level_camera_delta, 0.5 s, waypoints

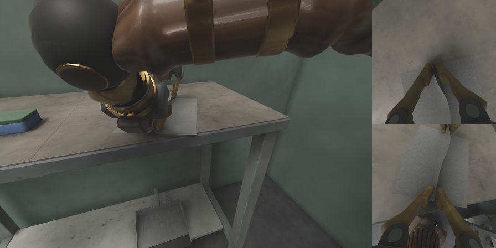R -68 148 289, 4 71 71, 100 0 -6, 3. L -53 148 505, 3 91 42, 100 0 -6, 2. Camera 1019, 0 46 89, 100 1 0

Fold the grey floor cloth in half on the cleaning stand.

R499501499499500500497 L499501500500500500498
